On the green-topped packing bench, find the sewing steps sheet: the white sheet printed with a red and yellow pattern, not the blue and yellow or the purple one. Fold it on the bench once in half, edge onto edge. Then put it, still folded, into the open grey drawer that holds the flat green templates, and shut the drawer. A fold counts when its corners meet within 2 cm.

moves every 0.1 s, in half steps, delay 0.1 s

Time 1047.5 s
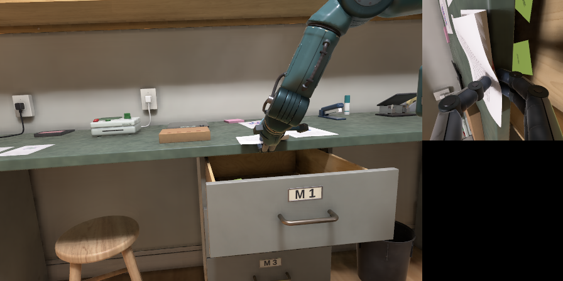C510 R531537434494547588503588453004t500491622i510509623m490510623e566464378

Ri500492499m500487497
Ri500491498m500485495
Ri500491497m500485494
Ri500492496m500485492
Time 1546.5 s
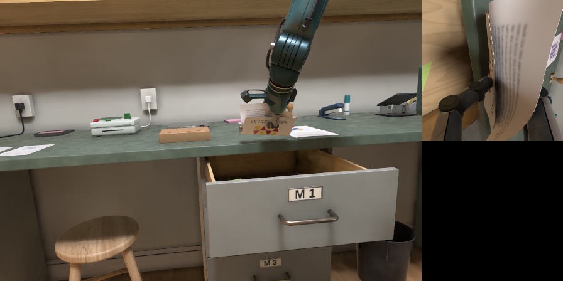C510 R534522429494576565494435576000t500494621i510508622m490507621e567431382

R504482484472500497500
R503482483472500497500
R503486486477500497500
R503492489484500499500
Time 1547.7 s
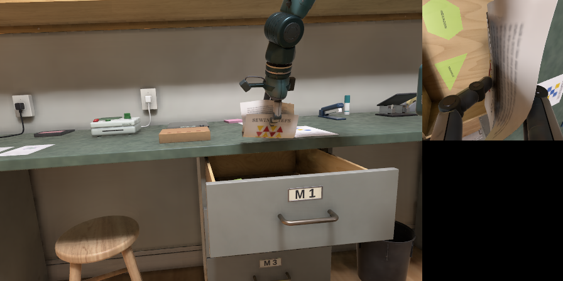C510 R535523424497592540492460591000t500494621i510508622m490507621e568427384

R506560489492500500500
R506560492492500500500
R507560496492500500500
R504558501
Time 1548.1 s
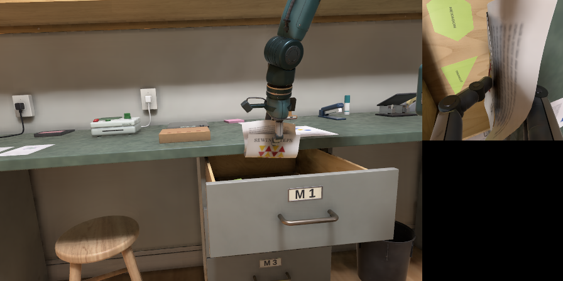C510 R535537422498594533492467594000t500494621i510508622m490507621e564435388

R503558508
R504558513503500500500
R503558514504500501500
R503558517
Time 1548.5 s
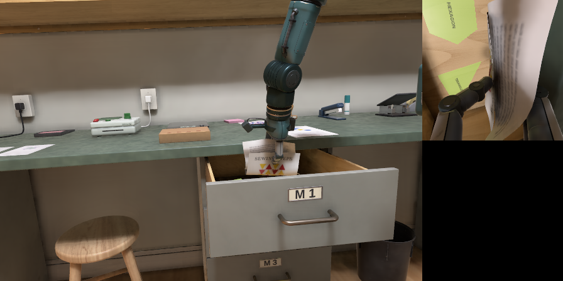C510 R536549424498595532492468594000t500494621i510508622m490507621e561446392

R503556517504500501500
R500556517
R500554517507500501500
R501544513
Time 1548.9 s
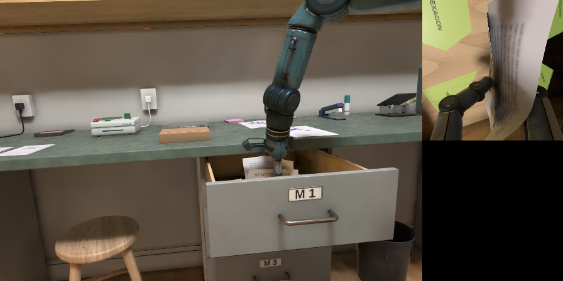C510 R536562428498594534492466594000t500494621i510508622m490507621e560458396

R503530508504498501500
R501516504
R500506500501500501500
hold
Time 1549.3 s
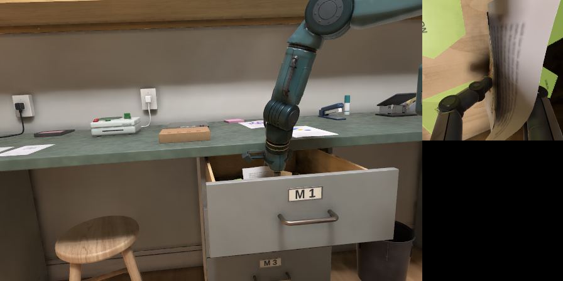C510 R536569430497593537492463592000t500494621i510508622m490507621e560466396

hold
R503506497501500501500
R503510497
R503514494503500500500
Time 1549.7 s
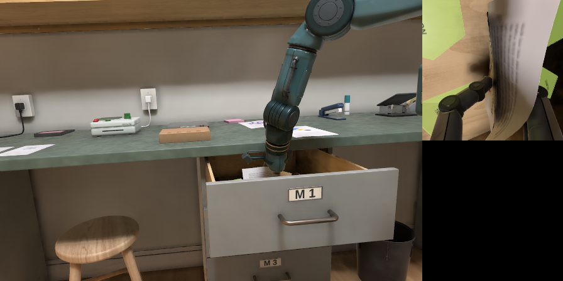C510 R535570430497593538492462592000t500494621i510508622m490507621e561467396

R501518490
R503518489504500501500
R504516487506500500500
R503514486504500501500
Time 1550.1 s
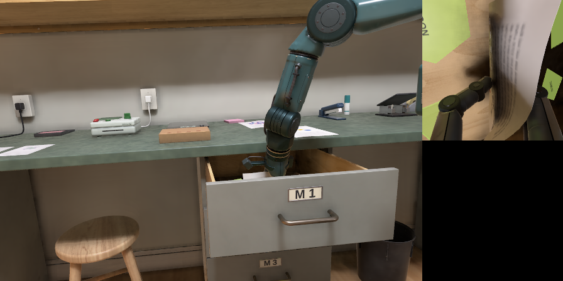C510 R536573429497592540493460591000t500494621i510508622m490507621e561471394

R501516484504500501500
R503516483
R504514484504500501500e494504489
R503514486504500501500
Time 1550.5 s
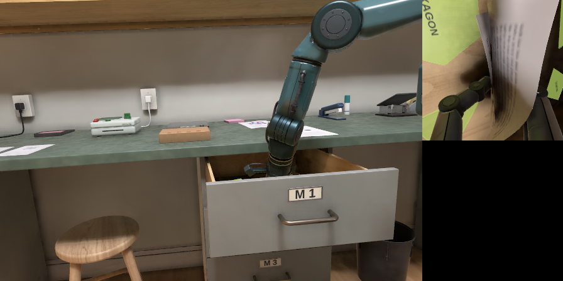C510 R536576426496591542493458590000t500494621i510508622m490507621e561474392

R501514484503500500500
R503510486503500500500
R501508490
R501506496
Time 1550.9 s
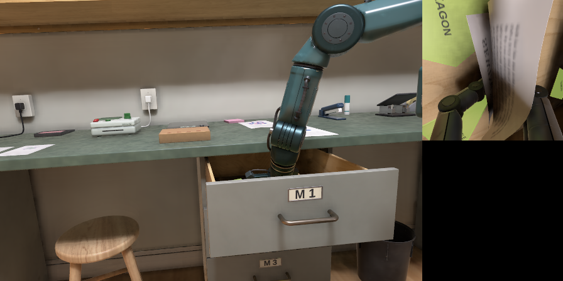C510 R536579423496589545493455589000t500493621i510508622m490507621e560476389

hold
hold
hold
Ri500509501m500508502
Ri500514501m500515502
